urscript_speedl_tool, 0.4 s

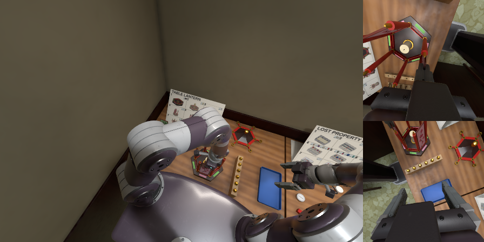R 458 685 184, -33 91 24, 57 0 82, 92. L 148 808 273, -8 100 3, -38 0 -93, 4. Base. Camera 1817, 0 81 58, 100 0 0

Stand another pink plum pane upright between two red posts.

speedl(in_tool([0.000, 0.000, 0.000, 0.00, 0.00, 0.00]), a=5) # right
rq_move(5) # right
speedl(in_tool([0.006, -0.008, 0.034, 0.00, 0.00, 0.00]), a=5) # left
rq_move(204) # left
set_base([0.000, 0.000, 0.000])
